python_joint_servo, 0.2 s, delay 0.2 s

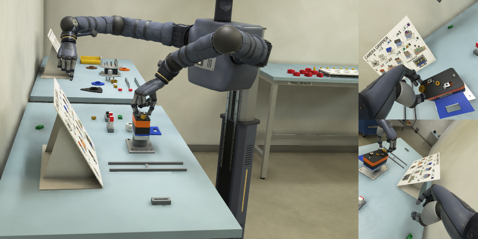R joints 95 59 -93 84 117 -64 -44, 579 -288 1088, 0 0 -100, 45 89 0, 10, tips 16 29 125, 15 65 125, 7 44 74, -10 40 66, -21 39 60. L joints 105 29 -116 129 48 -66 97, 438 40 1007, 0 0 -100, -96 29 0, 25, tips 15 -27 124, 23 -67 126, 6 -67 126, -10 -40 66, -21 -39 60. Torso joints 755. Base. Camera 1465 1550 1490, -60 -76 -27, -79 60 8
right.servo_j([1.663, 1.036, -1.619, 1.464, 2.044, -1.112, -0.766])
right.gripper.move(0.010)
right.move_thumb(0.016, 0.029, 0.125)
right.move_index(0.015, 0.065, 0.125)
right.move_middle(0.007, 0.044, 0.074)
right.move_ring(-0.010, 0.040, 0.066)
right.move_little(-0.021, 0.039, 0.060)
left.servo_j([1.827, 0.510, -2.025, 2.253, 0.841, -1.161, 1.687])
left.gripper.move(0.025)
left.move_thumb(0.015, -0.027, 0.124)
left.move_index(0.023, -0.067, 0.126)
left.move_middle(0.006, -0.067, 0.126)
left.move_ring(-0.010, -0.040, 0.066)
left.move_little(-0.021, -0.039, 0.060)
torso.move(0.755)
base.move(0.000, 0.000, 0.000)

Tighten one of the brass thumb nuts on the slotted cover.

right.servo_j([1.664, 1.037, -1.619, 1.466, 2.045, -1.113, -0.764])
right.gripper.move(0.011)
right.move_index(0.015, 0.064, 0.125)
right.move_ring(-0.010, 0.040, 0.065)
left.servo_j([1.747, 0.278, -1.930, 2.129, 1.052, -1.642, 2.294])
left.gripper.move(0.026)
left.move_little(-0.022, -0.039, 0.059)
